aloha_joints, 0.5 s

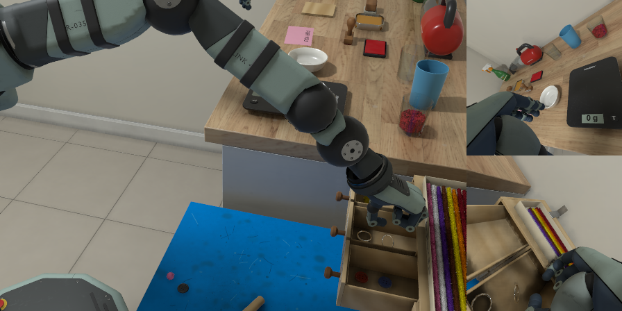R joints 113 21 -40 67 -22 -3 20, 582 -572 193, 5 -4 -100, 83 -56 6, 13, tips 14 21 91, 14 56 92, 6 38 54, -8 36 48. L joints 132 -10 64 71 66 -13 -8, 558 -69 385, 0 0 -100, -100 0 0, 81, tips 13 10 103, 18 -89 104, 3 -89 105, -11 -90 102. Torso joints 755. Camera 90 -908 746, 40 68 -61, 87 -50 1
[2.303, -0.171, 1.113, 1.236, 1.147, -0.230, -0.134, 1.00, 0.013, 0.010, 0.103, 0.018, -0.089, 0.104, 0.003, -0.089, 0.105, -0.011, -0.090, 0.102, 1.967, 0.367, -0.698, 1.164, -0.386, -0.050, 0.355, 0.16, 0.014, 0.021, 0.091, 0.014, 0.056, 0.092, 0.006, 0.038, 0.054, -0.008, 0.036, 0.048, 0.755]

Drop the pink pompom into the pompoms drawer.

[2.304, -0.168, 1.114, 1.240, 1.147, -0.229, -0.133, 1.00, 0.013, 0.010, 0.103, 0.018, -0.089, 0.104, 0.003, -0.089, 0.105, -0.011, -0.090, 0.102, 2.096, 0.251, -0.780, 1.441, -0.430, 0.051, 0.321, 0.17, 0.014, 0.021, 0.091, 0.014, 0.058, 0.092, 0.006, 0.037, 0.062, -0.008, 0.034, 0.055, 0.755]
